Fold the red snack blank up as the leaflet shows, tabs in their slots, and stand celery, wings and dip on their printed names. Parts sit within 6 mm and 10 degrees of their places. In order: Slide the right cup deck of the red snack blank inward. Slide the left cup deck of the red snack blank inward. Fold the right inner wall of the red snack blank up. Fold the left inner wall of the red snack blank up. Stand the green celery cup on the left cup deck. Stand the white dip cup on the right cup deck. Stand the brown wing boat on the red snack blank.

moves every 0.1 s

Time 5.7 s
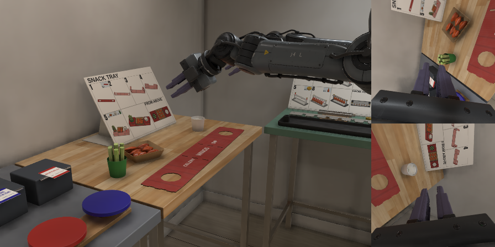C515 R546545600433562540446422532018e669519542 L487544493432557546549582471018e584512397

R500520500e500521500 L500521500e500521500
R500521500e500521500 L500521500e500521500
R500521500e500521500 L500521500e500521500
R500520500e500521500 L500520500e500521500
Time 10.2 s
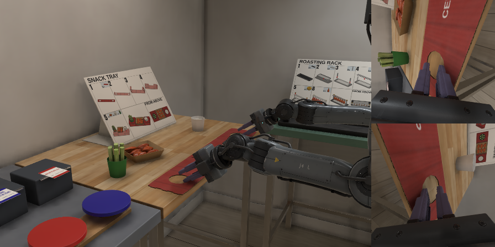C515 R561608590432561541448421532017e686574534 L496607487431555547548583472017e591567390

R513504492 L509505494
R506500496 L505501497
R502494499 L502494498
R503489503501500502500 L501489494501500501500
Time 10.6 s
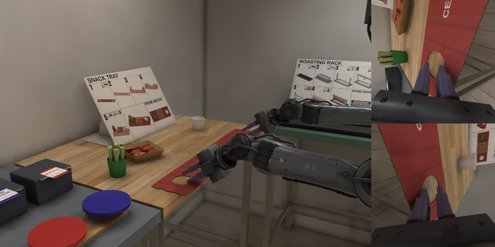C515 R564607588433562541447422532018e688574532 L498606485432556546549583471018e592566388

R507487507504500507500 L499486489504500506500
R520492511507500512500 L501491477507500512500
R536495516509500516500 L504495463510500517500
R542499514510500518500 L508500459510500518500
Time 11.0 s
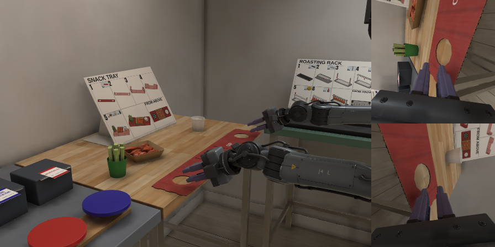C515 R572603593424546546461411524018e699571531 L498601476424540551535592480018e598562379

R537502509510500518500 L510503464510500517500
R524502505508500513500e521491497 L506502476507500513500
R510501503e509496501 L502501489
L500500499501500502500
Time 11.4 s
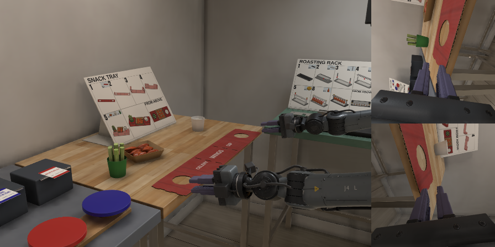C515 R583603596418527550477404513018e709567529 L501601465419521555518598490018e605559373

R499500501
L500501500
R501504499501500502500 L501504500501500502500
R501509500503500505500 L501508500503500505500
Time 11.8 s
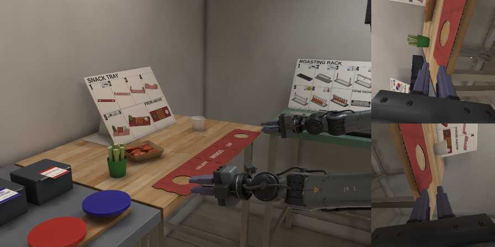C515 R583604596417525550478403513018e709567528 L501602465418518555516598491018e605560374

R501514501505500508500 L500514500505500508500
R502519501506500511500 L500518500507499511500
R498517502506500510500 L497516504506500510500
R491510505504500507500 L491510508503500507500
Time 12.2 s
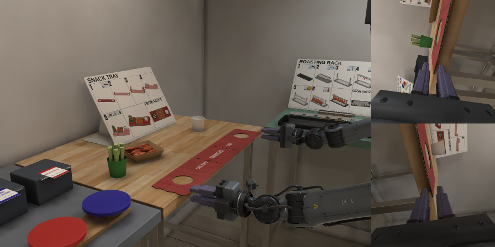C515 R583610596415509552492400504018e703569528 L501608465417502556503600500018e607565382

R485504507 L486504508502500503500e488507514
R484501508 L485501508
R489500505500500500500 L490501505
R496500502 L497501502
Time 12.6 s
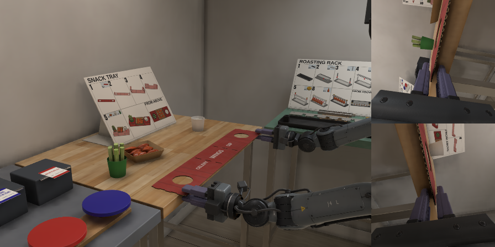C515 R577611600415506552495400503018e697572530 L495609469417499556500600502018e603567387

hold
R501501500500500500482 L501500499499500500482
hold
hold
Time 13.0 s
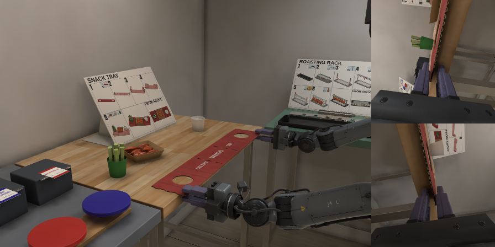C515 R577611600415506552495400503017e697572531 L495609469417499556500600501018e603567387

hold
R500501500
L500500500
hold
hold
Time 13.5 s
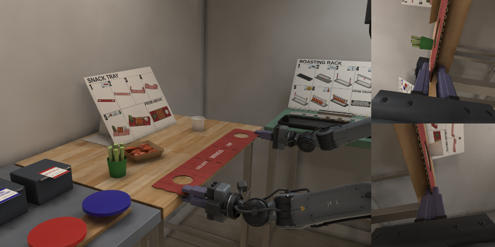C515 R577611600415505552495400502002e697572531 L495609469417499556500600501018e603567387

hold
hold
hold
hold
